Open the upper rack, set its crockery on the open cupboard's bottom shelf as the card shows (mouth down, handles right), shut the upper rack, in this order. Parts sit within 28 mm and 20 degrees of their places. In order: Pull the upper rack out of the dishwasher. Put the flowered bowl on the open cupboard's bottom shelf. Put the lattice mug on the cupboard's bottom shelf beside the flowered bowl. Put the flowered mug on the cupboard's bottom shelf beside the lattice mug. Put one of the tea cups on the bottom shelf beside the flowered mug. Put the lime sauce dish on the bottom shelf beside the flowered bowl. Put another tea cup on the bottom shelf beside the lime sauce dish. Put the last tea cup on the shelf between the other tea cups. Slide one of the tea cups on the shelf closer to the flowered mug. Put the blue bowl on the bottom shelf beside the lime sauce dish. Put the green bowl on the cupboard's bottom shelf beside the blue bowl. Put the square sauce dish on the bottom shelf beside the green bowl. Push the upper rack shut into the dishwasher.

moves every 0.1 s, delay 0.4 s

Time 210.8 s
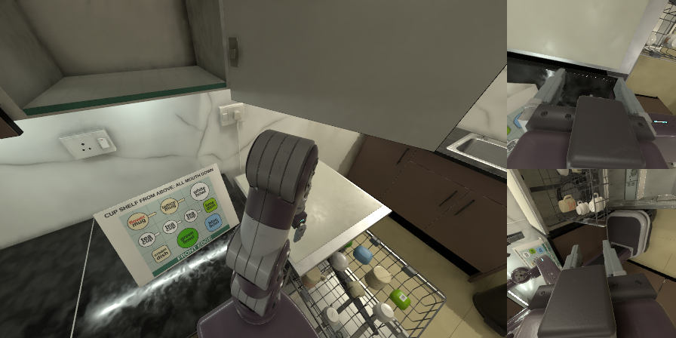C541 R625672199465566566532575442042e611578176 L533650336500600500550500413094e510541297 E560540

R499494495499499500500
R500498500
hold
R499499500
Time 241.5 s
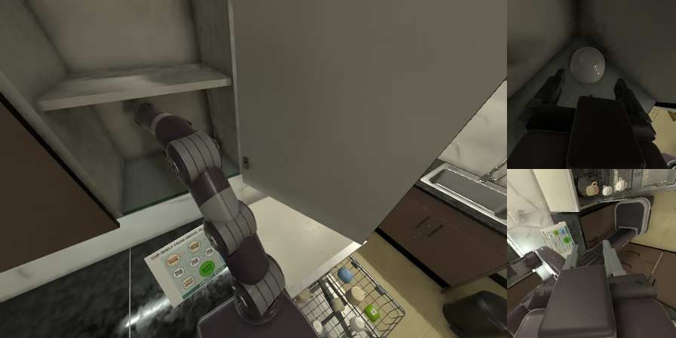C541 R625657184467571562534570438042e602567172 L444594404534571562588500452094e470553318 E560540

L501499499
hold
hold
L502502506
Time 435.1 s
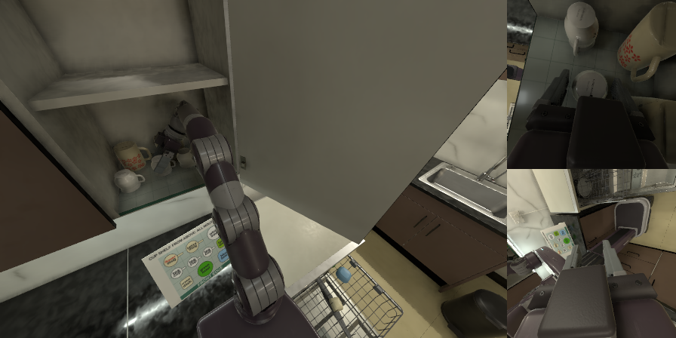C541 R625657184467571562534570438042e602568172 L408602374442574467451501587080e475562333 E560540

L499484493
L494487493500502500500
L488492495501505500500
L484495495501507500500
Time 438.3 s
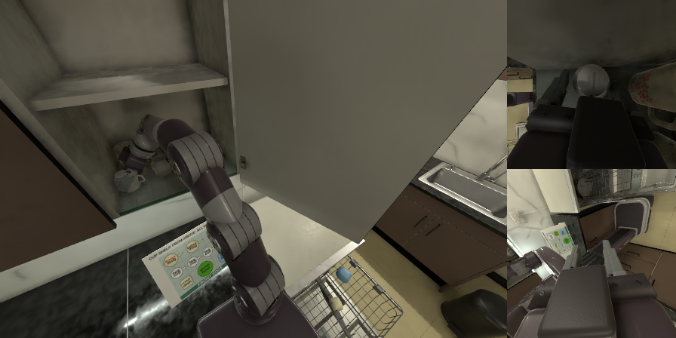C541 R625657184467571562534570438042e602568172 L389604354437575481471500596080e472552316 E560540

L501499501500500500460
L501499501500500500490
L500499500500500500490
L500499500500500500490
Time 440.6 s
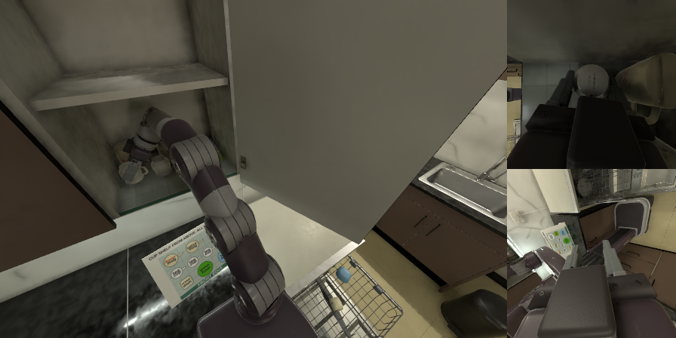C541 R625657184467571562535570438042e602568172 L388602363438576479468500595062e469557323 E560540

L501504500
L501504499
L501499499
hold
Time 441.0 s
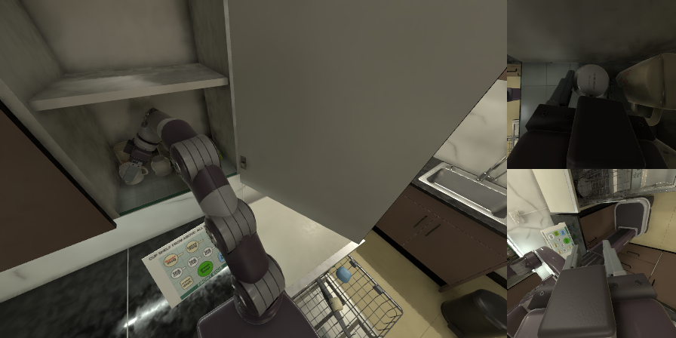C541 R625657184467571562535570438042e602568172 L388603363438575478467500594062e469557323 E560540

hold
hold
hold
hold
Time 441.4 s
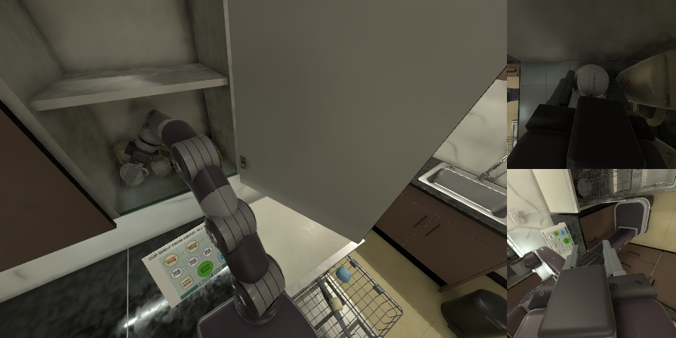C541 R625658184467571562534570438042e602568172 L388604363438575478467500594062e468557323 E560540

L500499500500500500516
hold
hold
hold
hold
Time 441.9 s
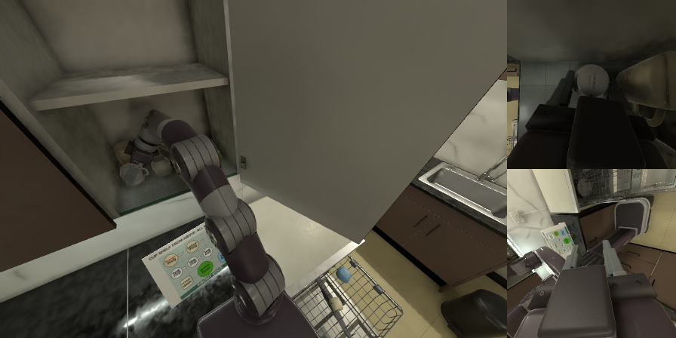C541 R625657184467571562535570438042e602567172 L388604363438575478467500594062e469557323 E560540

hold
L502499499
L505496499
L508492499
L511488499
L514486500
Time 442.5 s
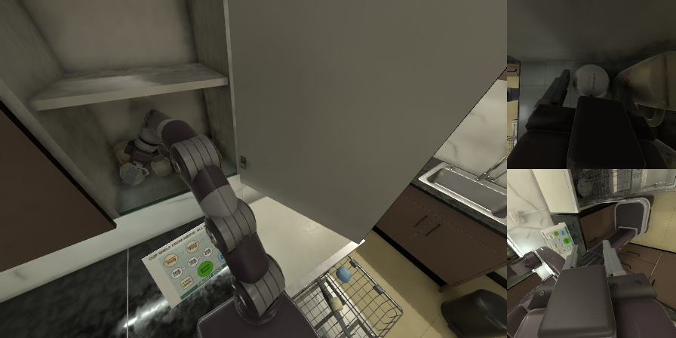C541 R625657184467571562535570438042e602568172 L388603363438575478467500594078e468558323 E560540

L515485499
L514486498
L515487497
L515490494
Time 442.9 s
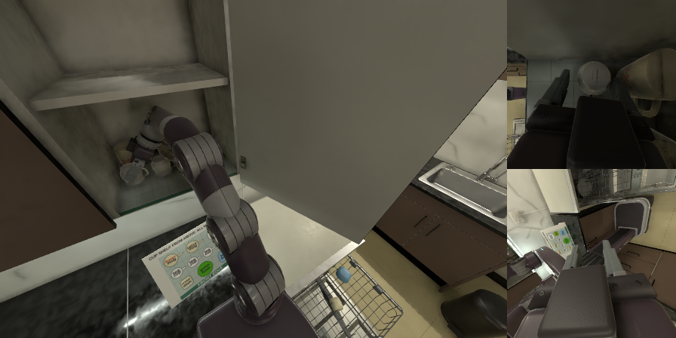C541 R625657184467571562535570438042e602568172 L392600362438575479467500595078e471555322 E560540

L515494488
L516498482
L518499477
L520500473
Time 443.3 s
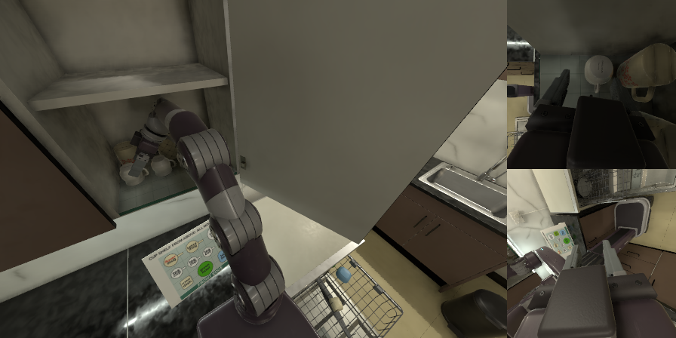C541 R625657184467571562535570438042e602567172 L398594362438575479467500595078e475552320 E560540

L523498470
L526496468
L526497467
L524499465
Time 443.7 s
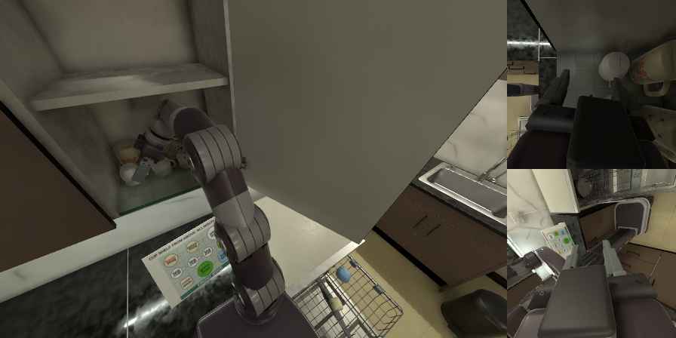C541 R625657184467571562535570438042e602567172 L406593353437575479468500595078e481546312 E560540

L519502462
L513504463
L509504468
L506504476
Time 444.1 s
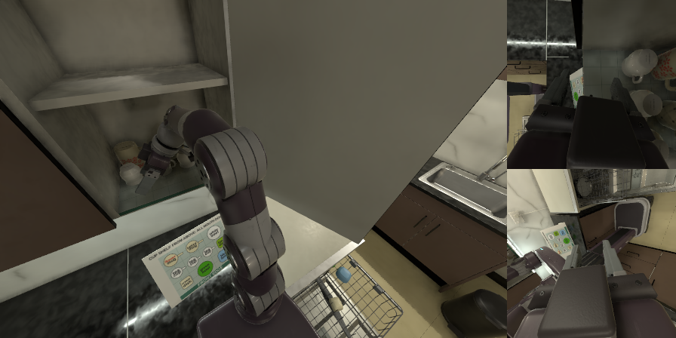C541 R625658184467571562535570438042e601567172 L417593339437575479468499595078e491540298 E560540

L502502488
L500501498
hold
hold
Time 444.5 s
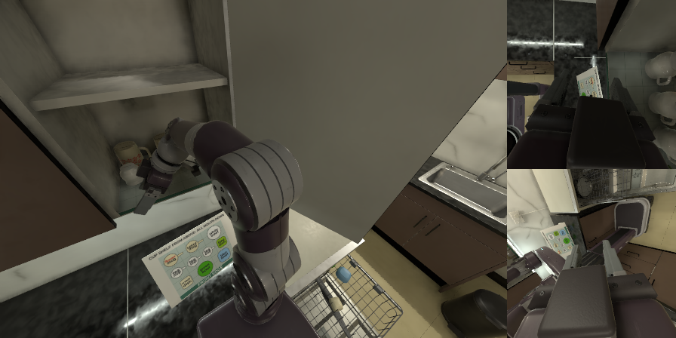C541 R625658184467571562534570438042e601567172 L422594324437575479468499595078e500538285 E560540

hold
hold
L499499501
hold
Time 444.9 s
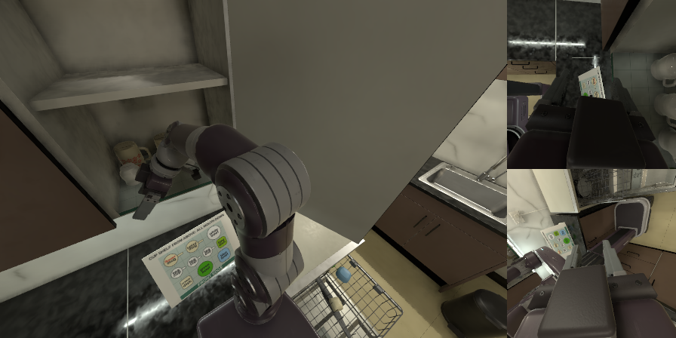C541 R625658184467571562534570438042e601568172 L423595322438575479467500594078e502538283 E560540

hold
hold
B500495500
B499484500
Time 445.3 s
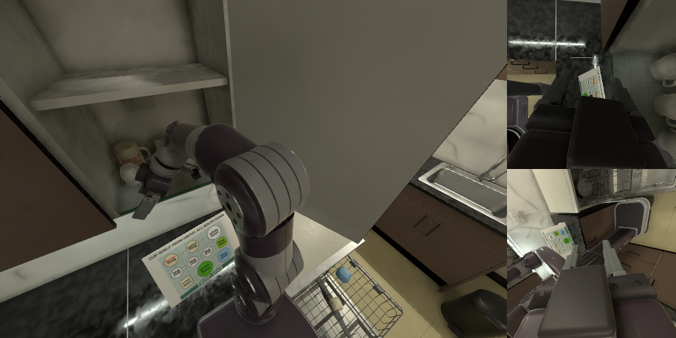C541 R625658184467571562534570438042e601568172 L423595322438575478467500594078e502538284 E560540

B498470500
B498459500
B498453500
B497452501
B498456501
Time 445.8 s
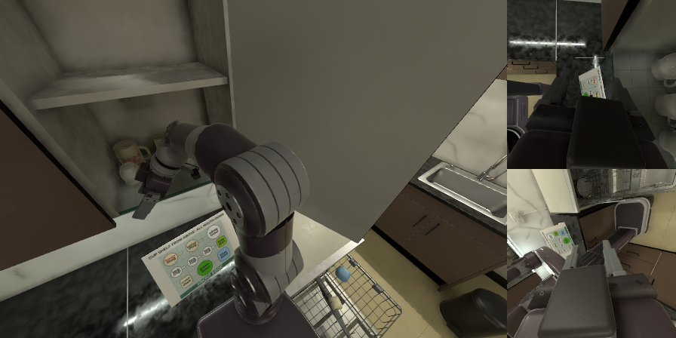C541 R625657184467571562535570437042e603567170 L423595321438575478467501594078e503538281 E560540

B499466500
B499481500
hold
hold
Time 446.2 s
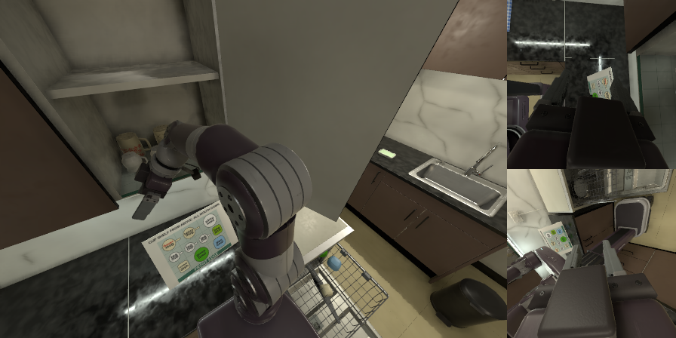C541 R625658184467571562534571438042e601568173 L423594322438575479467499594078e501538284 E560540

hold
hold
hold
hold
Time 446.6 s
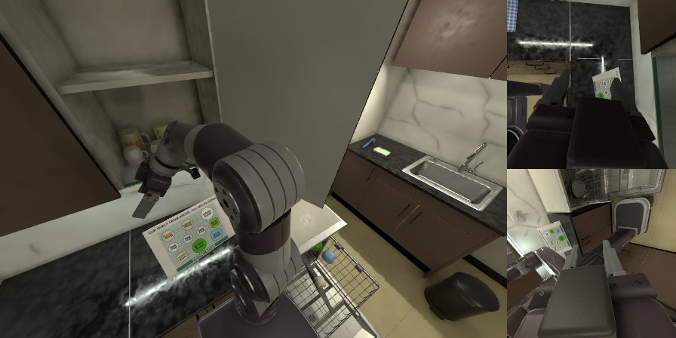C540 R624658186467571562534571438042e599567175 L422594324438575479467500594078e499538287 E560540

hold
hold
hold
hold
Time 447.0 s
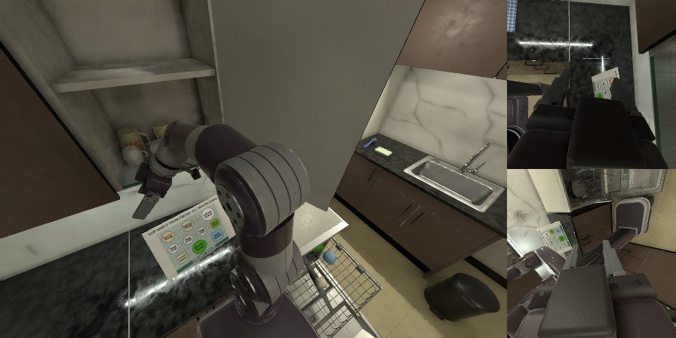C541 R625657184467571562534570438042e602568171 L423595322438575478467500594078e502538283 E560540

R500500500
R500503499 L501502499
R500506499e500506500 L501505499e500506499
R500509500e499510500 L500509500e500511499
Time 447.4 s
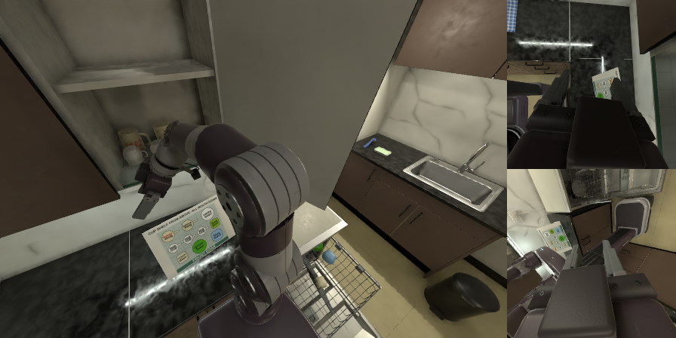C541 R625658184467571562534570438042e601567172 L423595322438575478467500594078e502538284 E560540

R500511501e499513501 L499512501e500514500
R500514502e500515500 L499515502e500516500
R499517501e500518500 L499518501e500519500
R499520500e500521500 L500521500e500520500
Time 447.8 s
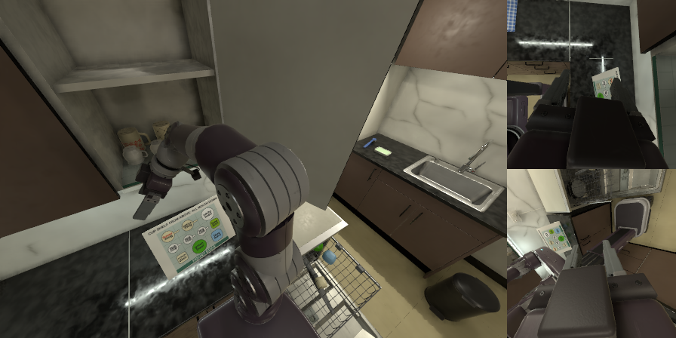C541 R625658184467571562534570438042e602568172 L423595322438575478467500594078e502538284 E560540

R500523500e501522499 L500523500e500520500
R500525501e502523499 L500525501e499520501
R500521501e501521500 L500522501e500520500
R500519501e500520500 L499520501e500520500
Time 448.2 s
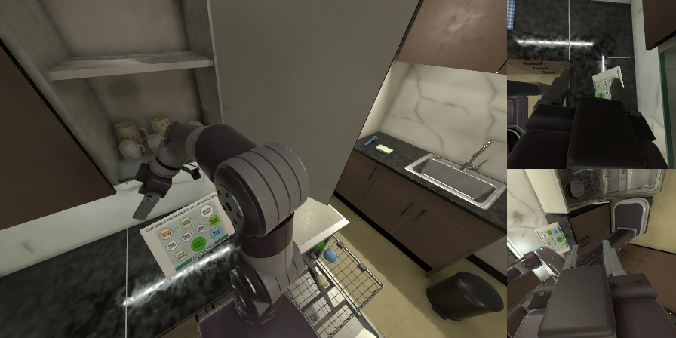C541 R625658184467571562534570438042e602568172 L423595322438575478467500594078e502538283 E560540

R499519501e500520500 L499520501e500520500
R499519500e500520500 L499519500e500520500
R499520500e500520500 L500519500e500520499
R500520500e500521500 L500521500e500520500
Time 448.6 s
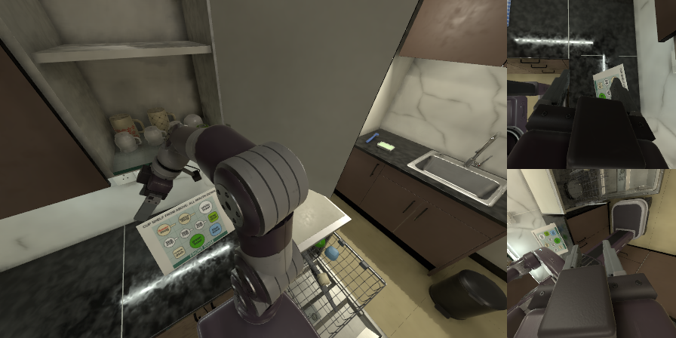C541 R625659184467571562534570438042e602569172 L423596322438575478467500594078e502538284 E560540

R500519501e500520500 L500520501e500520500
R500519501e500520500 L499520501e500520500
R500519501e500520500 L499519501e500520500
R499518500e500519500 L500519501e500520500
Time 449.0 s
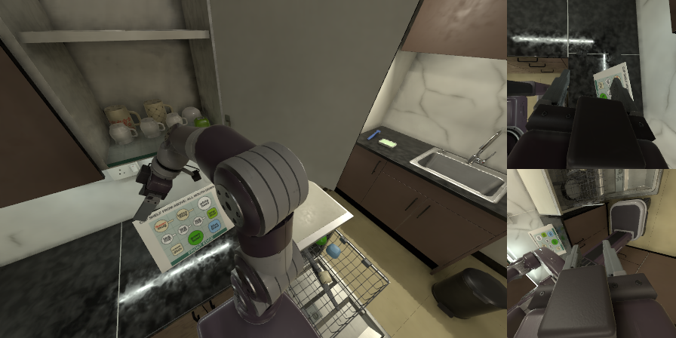C541 R625659184467571562534570438042e602569172 L423596322438575478467500594078e502538284 E560540

R499520500e500520500 L500520501e500520500
R500520500e500521500 L500520500e500520500
R500519501e500520500 L500519500e500520499
R500518501e500519500 L499519501e500520500
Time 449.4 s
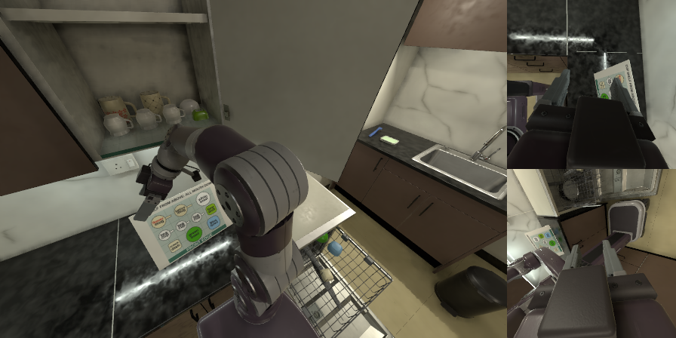C541 R625659184467571562534570438042e602569172 L423596322438575478467500594078e502538284 E560540

R500520501e500520500 L499520501e500520500
R499520500e500521500 L500521500e500520500
R499519500e500520500 L500520500e500520500
R500518500e500519500 L499519501e500520500
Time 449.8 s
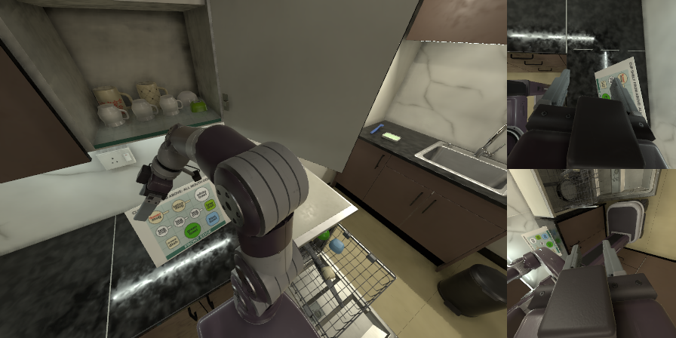C541 R625659184467571562534570438042e602569172 L423596322438575478467500594078e502538284 E560540

R500520501e500520500 L499520501e500520500
R499520501e500520500 L500520501e500520500
R500518501e500519500 L500518500e501520499
R500519500e500520500 L500520500e500520500
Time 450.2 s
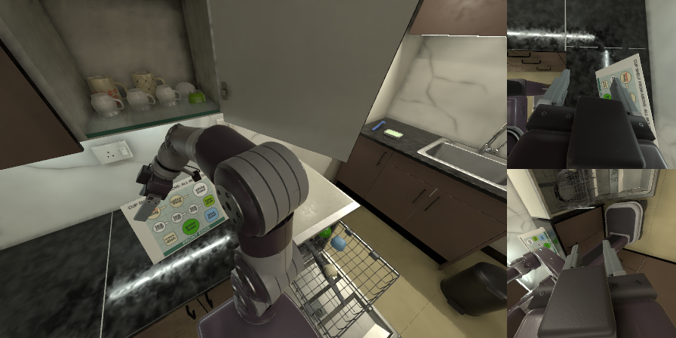C541 R625659184467571562534570438042e602569172 L423596322438575478467500594078e502538284 E560540

R500519500e500520500 L500520501e500520500
R500519500e500520500 L499519501e500520500
R499520501e500520500 L499520500e500520500
R499519501e500520500 L500520500e500520500
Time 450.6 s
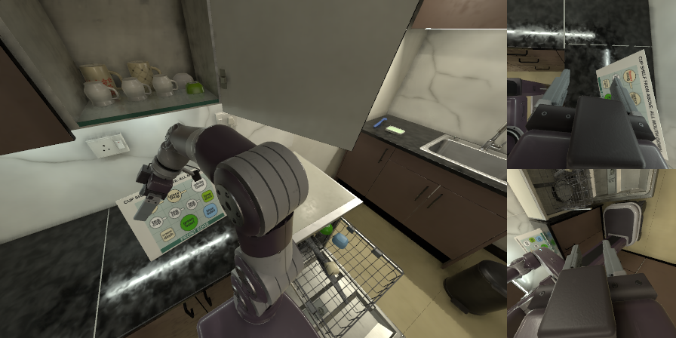C541 R625659184467571562534570438042e602568172 L423596322438575478467500594078e502538284 E560540

R500519500e500520500 L500520501e500520500
R500520500e500521500 L500520501e500520500
R500520501e500521500 L500520501e500520500
R500519501e500520500 L499520501e500520500
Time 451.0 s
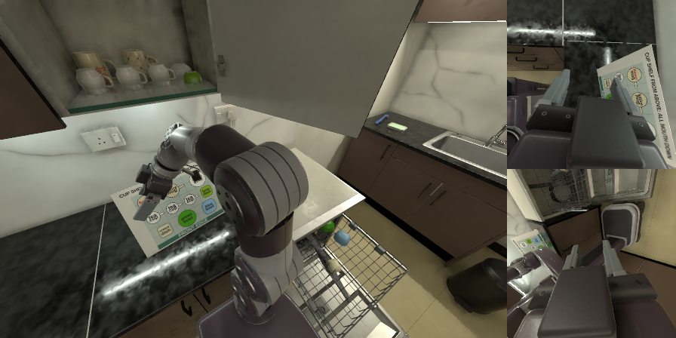C541 R625659184467571562534570438042e602569172 L423596322438575478467500594078e502538284 E560540

R499519500e500519500 L499520500e500520500
R499519500e500520500 L500520500e500520500
R500519500e500520500 L500519500e500520500
R500518501e500519500 L500518501e500520500
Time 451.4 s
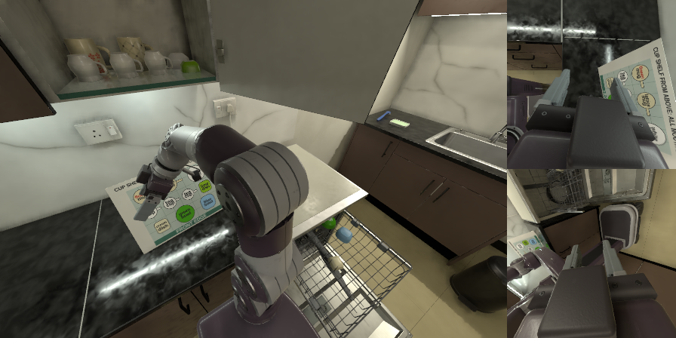C541 R625659184467571562534570438042e602569172 L423596322438575478467500594078e502538284 E560540

R500516501e499518501 L500517501e500520499
R500514500e498517501 L499514501e501520499
R500511500e499513501 L499511500e501515499
R499507500e499508500 L500508500e500508500
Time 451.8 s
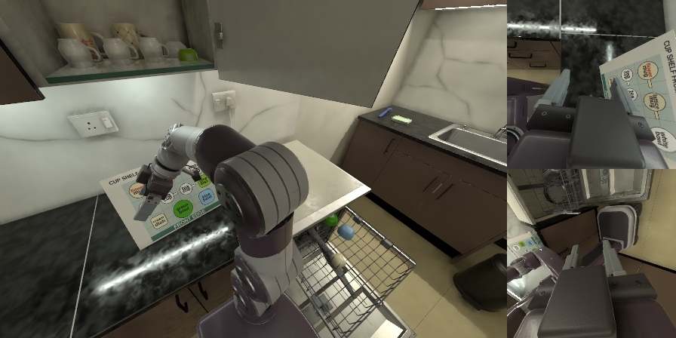C541 R625659184467571562534570438042e602569172 L423596322438575478467500594078e502538284 E560540

R500504500 Le500504500
L499502501
hold
R499500501
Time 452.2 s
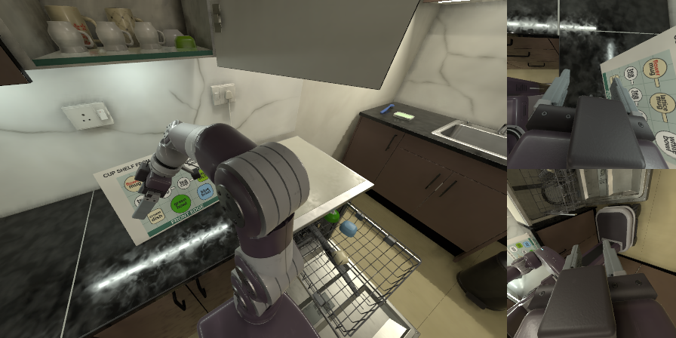C541 R625657184467571562534570438042e601567172 L423594322438575478467500594078e502538283 E560540

hold
hold
L512507507499503499516
L526514515497506498500
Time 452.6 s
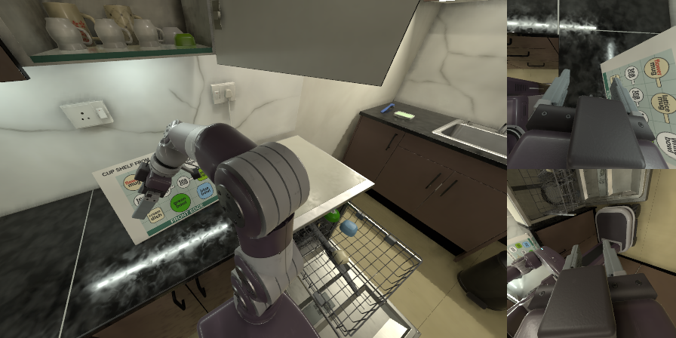C541 R625657184467571562534570438042e601568172 L423594322438575478467500594078e502538283 E560540

L537519522496510497500
L544523527495513496500e500498498
L549524528496515497500e499498499
L551524528497517498500e499499500
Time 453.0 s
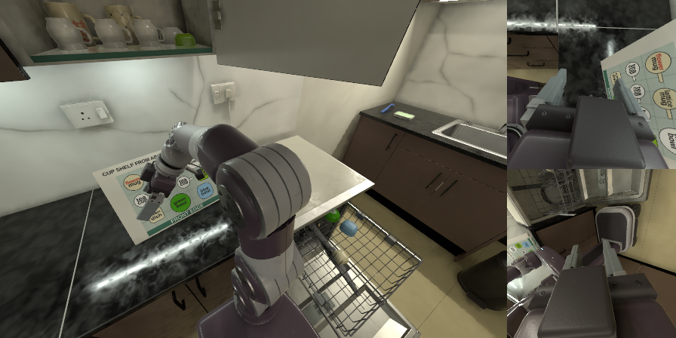C541 R625657184467571562535570438042e601568172 L427597324438576479470501595094e502538283 E560540

L552523527498518499500
L553521527499519499500
L555520525500520499500
L555519523501521500500
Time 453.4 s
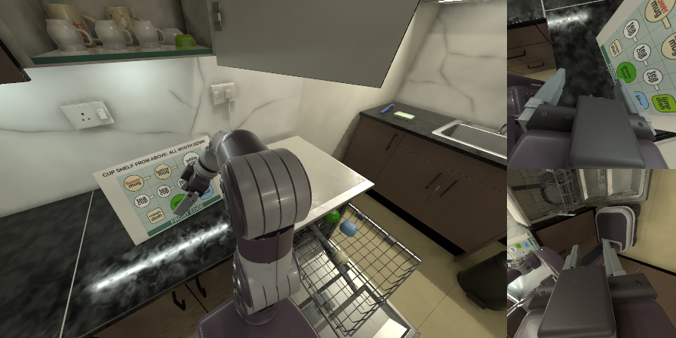C541 R625658184467571562534570438042e602568172 L447607335436576487490509599094e503538282 E560540

L557519520501522500500
L558519518502522499500
L559519515503523499500
L560518512504523498500
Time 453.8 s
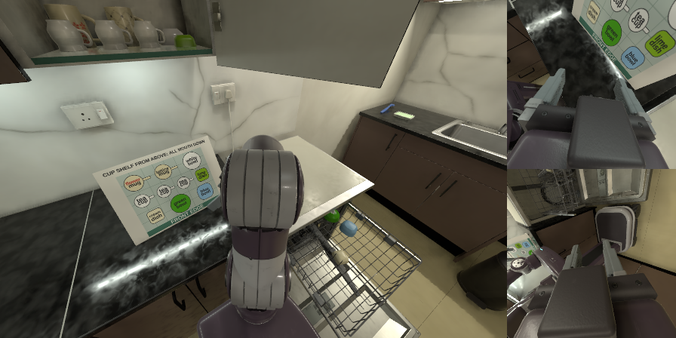C541 R625658184467571562534570438042e602568172 L471616347434575505519510598094e502539284 E560540

L560518508504523498500
L562518505503523498500
L562519502503523497500
L562520499503523497500
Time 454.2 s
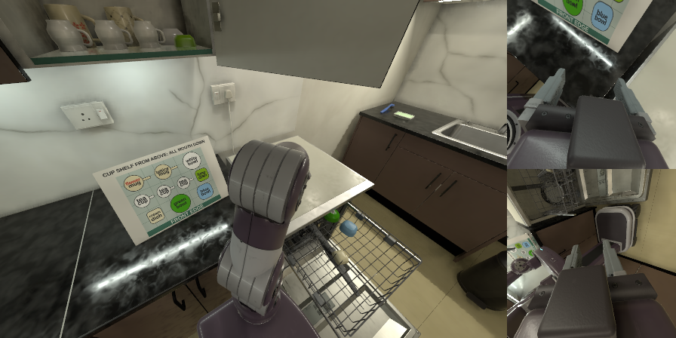C541 R625658184467571562534570438042e601568172 L497623354439573530551508586094e505540288 E560540

L562520496503523496500
L561520494503523496500
L561522492503523497500
L561524491502523497500
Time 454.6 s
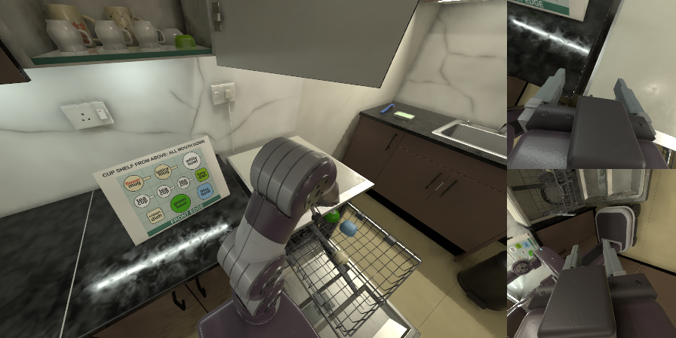C541 R625658184467571562534570438042e601568172 L525631355454572552577502564094e512542292 E560540

L560526490501523497500
L558528490501523497500
L556530492501522497500
L556533494501522498500
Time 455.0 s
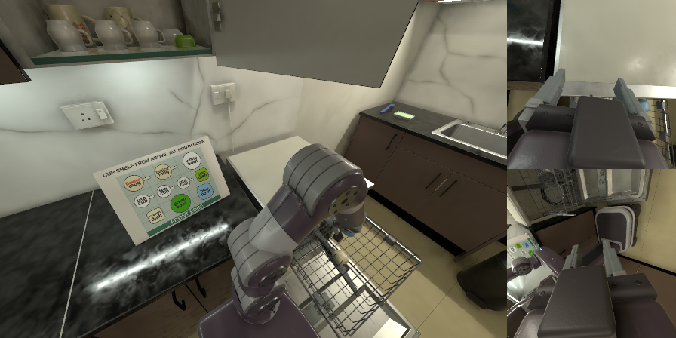C541 R625658184467571562534570438042e601568172 L552641352477570568594497535094e525546294 E560540

L554535497501522499500
L552538500501523499500
L549541505501523499500
L546542510501522499500
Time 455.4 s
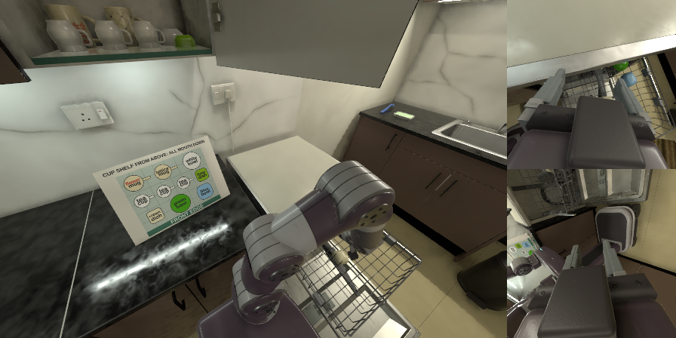C541 R625659184467571562534570438042e601568172 L578653348501568573600495503094e540554295 E560540

L543544514501521499500
L538545518502521499500
L534546522503522499500
L530545524503522498500
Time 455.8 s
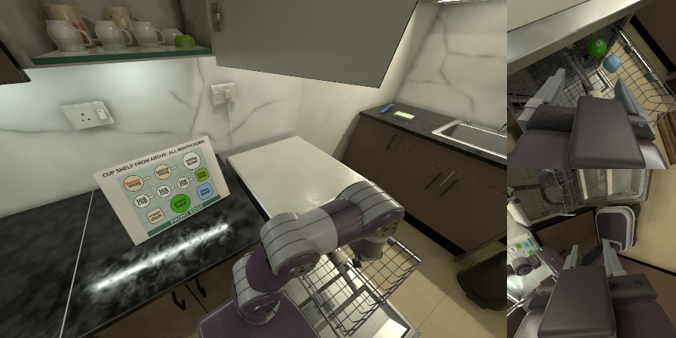C541 R625659184467571562534570438042e601568172 L600671349524567570596496471094e554569298 E560540

L525544525504520498500
L521541525504518498500
R499499500e501502500 L518533522502512498500e513536529
L516526518501506499500
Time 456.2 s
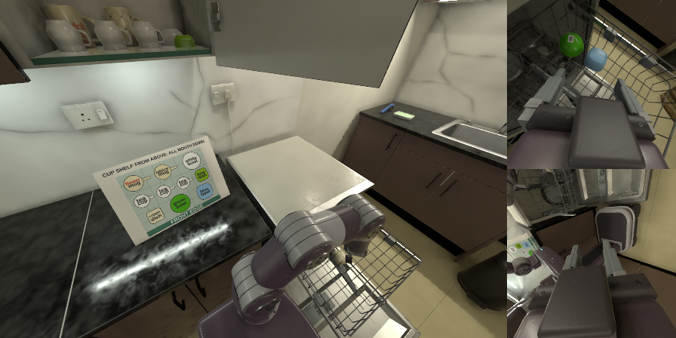C541 R625659184467571562534570438042e601568172 L617691358545564562582498443094e562590308 E560540

L513520514
L510511511
L505505506500501499500
hold
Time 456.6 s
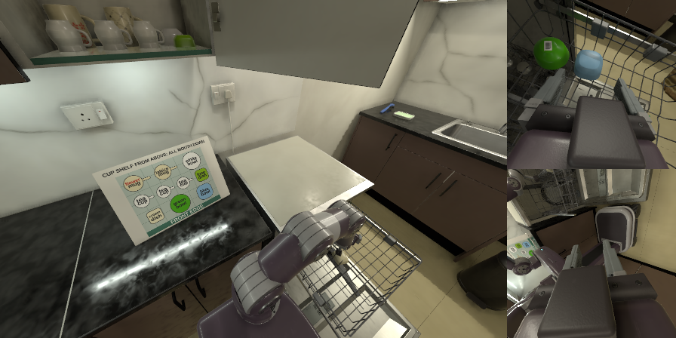C541 R625659184467571562534570438042e601568172 L627708368558561554568500427094e566610320 E560540

hold
hold
L502502505500501500500
L506505510500502500500
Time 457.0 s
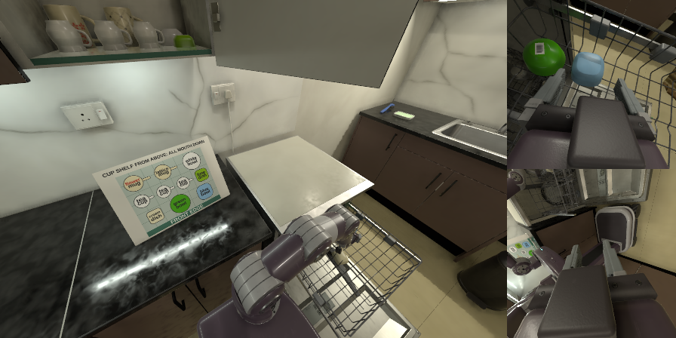C541 R625659184467571562534570438042e601568172 L631713372559560553567500426094e567619323 E560540

L508507513500503500500
L509509515500503500500
L510510514
L511511512
